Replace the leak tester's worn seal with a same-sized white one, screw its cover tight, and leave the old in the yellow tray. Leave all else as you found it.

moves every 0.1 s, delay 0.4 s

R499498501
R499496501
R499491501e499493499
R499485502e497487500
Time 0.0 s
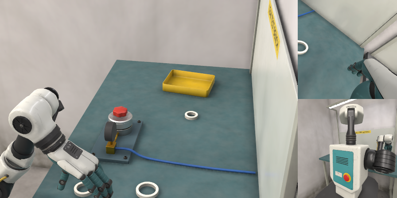C529 R463671449500600500597500478096t515488623i521606624m504606625r487607622l472604602e400685477

R498479502500500499500e495481500
R498477502e495478499
R499473501e497473498
R500473501e497473498
R500474501e497474498
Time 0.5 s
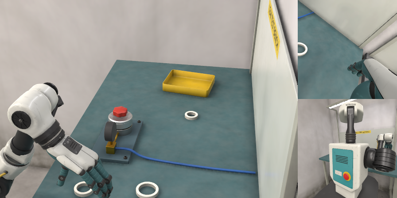C529 R463667449500600500597500477096t515488623i521606624m504606625r487607622l472604602e400682477

R499477501e496477499
R499479501e496479499
R499480501e496479500
R500478501e496477500
R499477501e496476500
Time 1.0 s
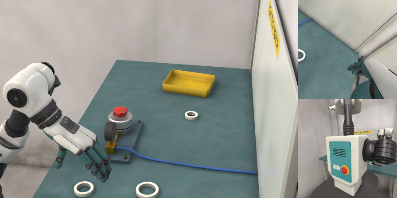C529 R463654449500600500597500478096t515488623i521606624m504606625r487607622l472604602e398669477

R499478501e496477500
R499478502e496477500
R500477502e497476500
R500476502e497476500
R499477501e498476499
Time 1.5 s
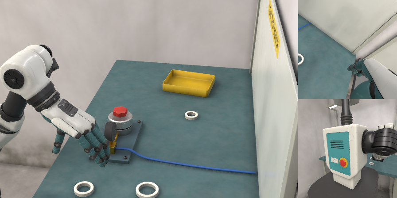C529 R463643449500600500597500477096t515488623i521606624m504606625r487607622l472604602e396657476

R499478501e498477499
R499478501e498477499
R500478501e498477500
R500477502e498476500
R499477502e498477500
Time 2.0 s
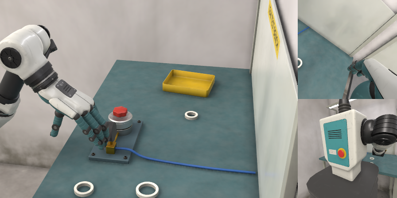C529 R463632449500600500597500477096t515488623i521606624m504606625r487607622l472604602e395644476

R499479502e498478500
R499484501e497483500
R499490501e498489500
hold
hold
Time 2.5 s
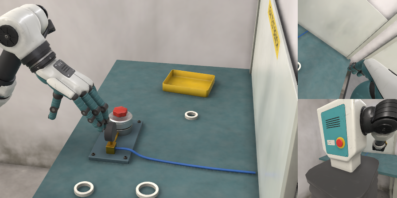C529 R463621449500600500597500477096t515488623i521606624m504606625r487607622l472604602e394632476

hold
hold
hold
hold
Rr500499500
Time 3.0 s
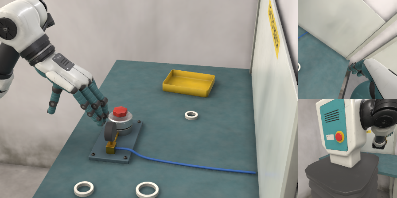C529 R463618449500600500597500477096t515488623i521606624m504606625r487607622l472604602e392628476

Ri501500500m501500500r500480501l501492504
Ri502500500m502500500r501448487l503463506
Rr502437457l507439486
Ri502500500r502457447l506446460
Rr502485460l505472455
Rr501499486l501496473
Rr500500498l500500491
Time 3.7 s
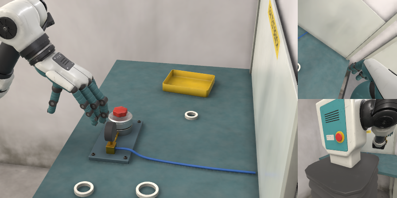C529 R463618449500600500597500477096t515488623i522605624m505606625r488583622l473592608e393628476

R497497499500501501500r500500498
R488495487500508501500l500500498
R477492473499516500500
R469491463499520500500r500500498l500500498
R468493461500520500500l500500498
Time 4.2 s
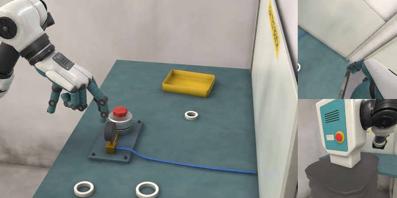C529 R463618449500600500597500477096t515488623i524605624m506606625r490540569l479539563e393628476

R472500465500520500500
R478506473499519500500
R487505486499512500500
hold
hold
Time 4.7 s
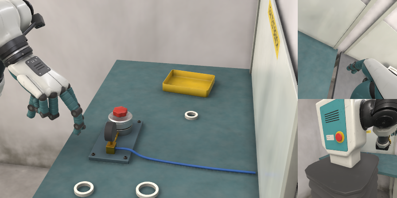C529 R452616434500600500588500453096t515488623i524605624m506606625r490540566l479539561e391630468

R500498502
hold
hold
B500501500
B500506500
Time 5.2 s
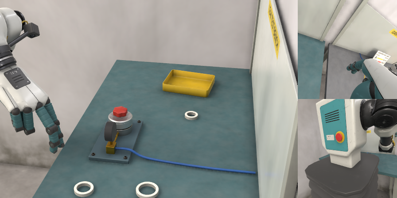C529 R446618427500600500579499439096t515488623i524605624m506606625r490540566l478539560e388633464

B500513500
B500521500
B500527500
B499534500
B499540500
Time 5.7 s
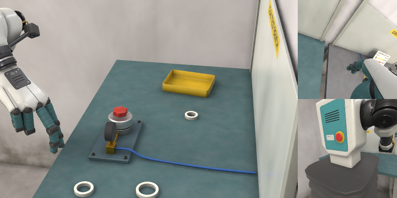C529 R446618427500600500579500439096t515488623i524605624m506606625r490540566l478539560e388633465

B499546500
B500552500
B500556500
B499560500
B499564500
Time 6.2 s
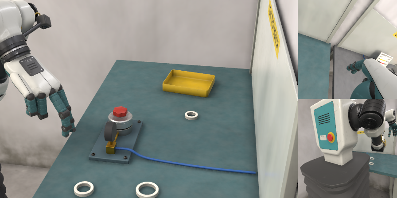C529 R450618442500600500579500439096t515488623i524605624m506606625r490540566l478539560e391633480

B499566500
B499568500
B499570500
B499570500
B499571500
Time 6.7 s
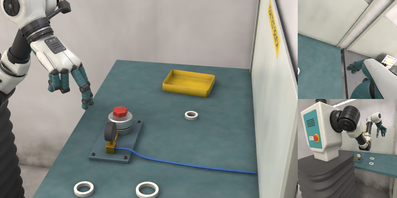C529 R456618471500600500579500439096t515488623i524605624m506606625r490540566l478539560e398633509

B499571500
B500569500
B499566500
B499564500
B499560500
